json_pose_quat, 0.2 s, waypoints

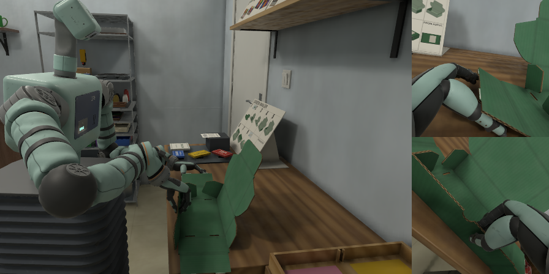R 415 -152 845, 2 1 -100, 99 14 3, 0, tips 13 31 104, 17 41 104, 7 41 104. L 451 112 820, 42 -74 -52, -90 -41 -15, 81, tips 12 11 103, 17 -88 105, 4 -90 105. Camera 490 -896 1276, 0 96 -27, 100 1 2
{"right": {"position": [0.415, -0.152, 0.845], "rotation": [0.007, 0.655, 0.756, 0.010], "gripper": 0.000, "thumb": [0.013, 0.031, 0.104], "index": [0.017, 0.041, 0.104], "middle": [0.007, 0.041, 0.104]}, "left": {"position": [0.451, 0.112, 0.820], "rotation": [0.206, 0.714, -0.503, 0.442], "gripper": 0.081, "thumb": [0.012, 0.011, 0.103], "index": [0.017, -0.088, 0.105], "middle": [0.004, -0.090, 0.105]}}

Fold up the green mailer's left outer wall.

{"right": {"position": [0.415, -0.150, 0.840], "rotation": [0.003, 0.654, 0.756, 0.010], "thumb": [0.016, 0.057, 0.091], "index": [0.016, 0.025, 0.096], "middle": [0.004, 0.033, 0.100]}, "left": {"position": [0.457, 0.092, 0.820], "rotation": [0.249, 0.692, -0.534, 0.417], "gripper": 0.080, "thumb": [0.013, 0.011, 0.103], "index": [0.018, -0.088, 0.104], "middle": [0.003, -0.090, 0.106]}}
